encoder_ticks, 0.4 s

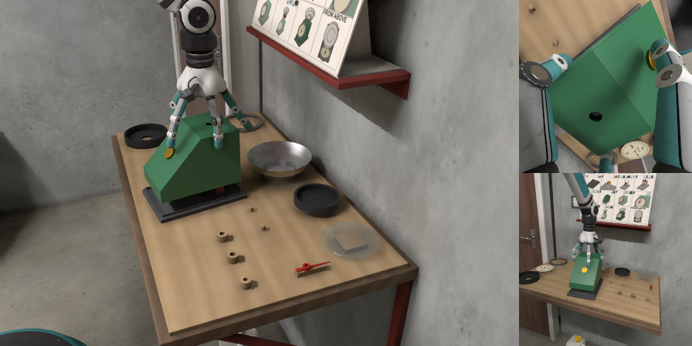R joints 21 49 88 0 43 -107, 615 -213 170, -1 1 -100, 8 100 1, 130, tips 0 -76 147, 90 -29 145, 42 57 148, -42 58 147, -95 -31 143. Torso joints 861. Base. Camera 205 -1087 604, 46 73 -50, 84 -54 -1
2289,2602,3054,2054,2541,832,130,0,-76,147,90,-29,145,42,57,148,-42,58,147,-95,-31,143,861,0,0,2048

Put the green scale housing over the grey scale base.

2288,2617,3049,2053,2532,832,114,0,-41,145,89,-29,145,45,30,146,-47,33,146,-99,-32,139,861,0,0,2048
